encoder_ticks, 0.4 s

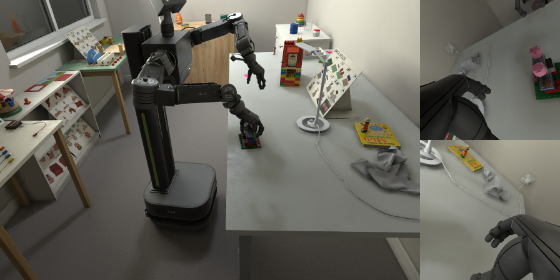R joints 112 84 -121 115 64 -51 43, 490 -382 912, 0 0 -100, 100 -3 0, 48, tips 13 9 105, 20 70 105, 6 70 105, -8 34 56, -18 33 50. L joints 104 31 -104 114 70 -52 51, 481 -11 965, 0 0 -100, -74 67 0, 81, tips 13 11 103, 20 -89 104, 5 -89 106, -9 -34 55, -18 -32 50. Torso joints 669. Base. Camera 554 -1363 1527, -20 81 -55, 98 20 -6
3326,3004,671,3360,2773,1465,2540,48,13,9,105,20,70,105,6,70,105,-8,34,56,-18,33,50,3235,2402,869,3349,2846,1451,2624,81,13,11,103,20,-89,104,5,-89,106,-9,-34,55,-18,-32,50,669,0,0,2048

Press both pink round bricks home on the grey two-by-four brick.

done
